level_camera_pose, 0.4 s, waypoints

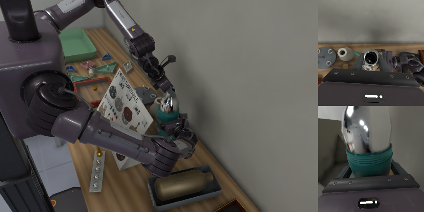R 102 775 849, -38 17 91, 92 0 39, 103. L 103 627 847, 53 82 22, 39 0 -92, 41. Base. Camera 1697, 5 64 76, 100 -8 0
R526694462462517591592500539103 L526657462553582522539500408041 B500500500

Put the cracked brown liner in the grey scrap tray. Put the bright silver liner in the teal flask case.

R526694462462517591592500539093 L526667462553582523539500408032
